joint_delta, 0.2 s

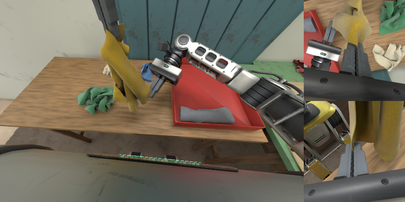R joints 61 18 -67 82 125 -95 -82, 326 28 970, -76 49 -44, 55 83 -3, 2. L joints 122 35 -84 109 124 -104 -127, 331 106 1170, -1 0 -100, 44 90 0, 2. Torso joints 410. Base. Head 5 58. Camera 109 6 1268, 53 5 -85, 9 -100 0

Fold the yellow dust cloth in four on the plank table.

R527535486547494531549502 L518516474501509509567498 B500500500
